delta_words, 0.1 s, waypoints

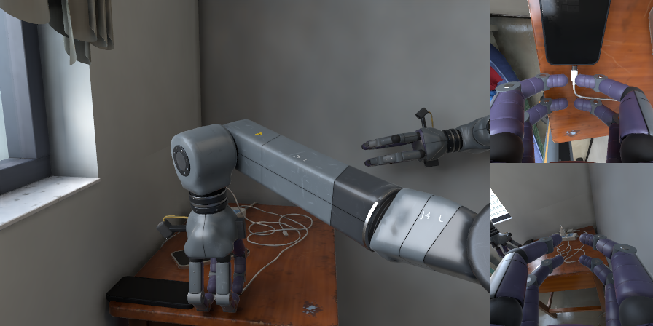R 323 206 1055, -98 18 9, 13 27 95, 29, tips 22 -25 176, 22 24 176, -22 24 176, -22 -24 176. L -38 383 655, 10 99 12, 19 -14 97, 10, tips 23 14 156, 22 -15 156, -22 -14 156, -22 15 156. Camera 1132, 0 21 98, 100 0 0

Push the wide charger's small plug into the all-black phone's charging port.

R right 0 tipaway 1 tipleft 1 close 1t500500500i500500500m500500500r500500500 L right 1 down 1 away 5 tipaway 2 open 1t500500500i500501500m500500500r500499500
